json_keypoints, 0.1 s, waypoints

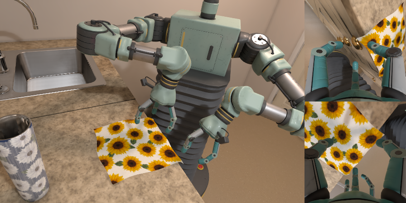R 388 -78 55, 18 -17 -97, -69 68 -25, 113, tips 0 -66 146, 55 32 146, -56 32 147. L 436 85 12, 41 -41 -82, 58 -58 58, 69, tips 0 43 147, 37 -21 147, -37 -21 147. Camera 947 63 547, -79 -22 -58, -33 94 10
{"right": {"points": [366.4, -57.1, 171.1, 433.3, -123.3, 71.1, 341.9, -32.1, 38.4], "thumb": [0.0, -65.9, 146.2], "index": [54.9, 32.1, 146.4], "middle": [-55.7, 32.3, 146.6]}, "left": {"points": [387.5, 134.2, 110.4, 462.2, 59.7, 37.9, 410.4, 111.1, -13.4], "thumb": [0.0, 42.7, 146.8], "index": [36.9, -21.2, 146.9], "middle": [-36.9, -21.1, 147.0]}}

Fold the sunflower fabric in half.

{"right": {"points": [287.7, -38.4, 159.6, 356.2, -107.1, 68.3, 279.6, -31.0, 26.9], "thumb": [0.0, -59.5, 146.2], "index": [43.9, 25.6, 146.4], "middle": [-45.8, 26.4, 146.7]}, "left": {"points": [396.9, 125.0, 99.5, 471.7, 50.5, 26.9, 419.6, 102.2, -24.5], "thumb": [0.0, 43.0, 146.8], "index": [37.2, -21.4, 147.0], "middle": [-37.2, -21.3, 147.0]}}
